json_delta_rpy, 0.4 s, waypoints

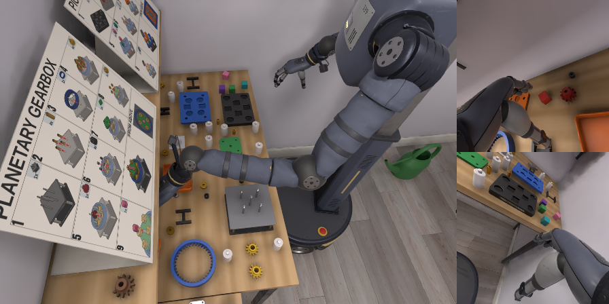R 201 -221 855, 0 0 -100, 100 1 0, 96, tips 15 -12 123, 21 106 124, 4 106 125, -13 107 122, -28 104 102. L 629 388 879, 9 6 -99, -83 -55 -11, 96, tips 15 12 123, 21 -106 124, 4 -106 125, -13 -107 122, -28 -104 102. Base. Camera 399 740 1710, 3 -56 -83, -99 -10 3

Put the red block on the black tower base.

{"right": {"position": {"x": 0.1, "y": -0.5, "z": -1.5}, "rotation": {"roll": 0.0, "pitch": 0.1, "yaw": 0.0}, "thumb": {"thumb_x": 0.0, "thumb_y": 0.1, "thumb_z": 0.0}}, "left": {"position": {"x": 51.4, "y": 20.6, "z": -24.7}, "rotation": {"roll": 1.4, "pitch": -1.4, "yaw": 4.5}, "thumb": {"thumb_x": 0.0, "thumb_y": -0.1, "thumb_z": 0.0}, "index": {"index_x": 0.0, "index_y": 0.1, "index_z": 0.0}, "middle": {"middle_x": 0.0, "middle_y": 0.1, "middle_z": 0.0}}}
